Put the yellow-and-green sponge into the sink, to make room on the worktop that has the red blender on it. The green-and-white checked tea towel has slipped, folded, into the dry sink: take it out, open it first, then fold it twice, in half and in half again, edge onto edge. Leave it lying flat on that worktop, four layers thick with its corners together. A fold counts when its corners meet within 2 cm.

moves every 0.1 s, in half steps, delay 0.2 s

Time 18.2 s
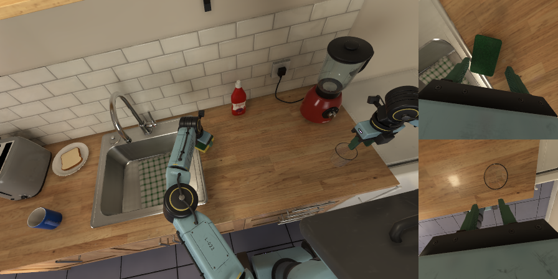C558 R609663335500600500598500519044e675630305 L465699373507596528586509449080e461640283

L498532510
L502528510500498498500
L504526508
L504526508
L502514506
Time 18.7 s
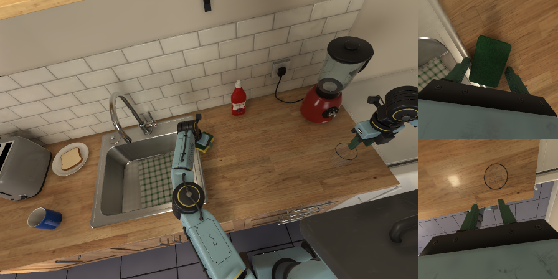C558 R609663335500600500598500519044e675630305 L463708376513595528588502453080e465648287

L502506502
hold
hold
L500502500500500500460
hold
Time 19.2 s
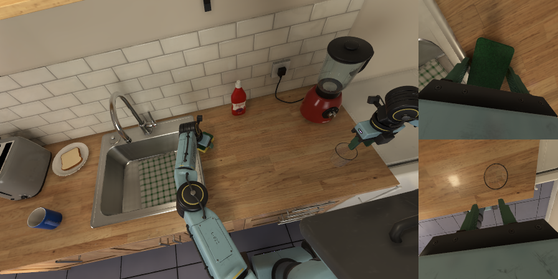C558 R609663335500600500598500519044e675630305 L464712377512595528589502454080e466650288

hold
hold
hold
L502502500
L502504500
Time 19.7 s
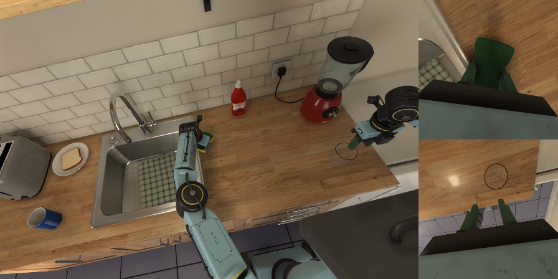C558 R609663335500600500598500519044e675630305 L464712377512595529589503454045e466650288

hold
L502506500
hold
L502508500
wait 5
L502494498
L502482496
L500470496e494474496
L502466494
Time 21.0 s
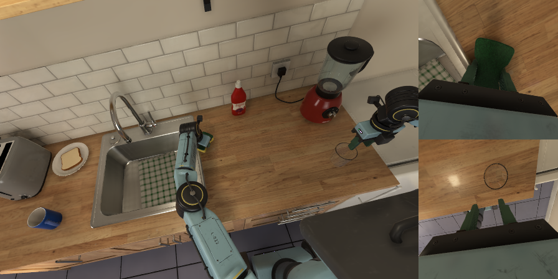C558 R609663335500600500598500519044e675630305 L464712377512595529589503454044e466650288

L502464496
L502466498
L502476498
L502480498
hold
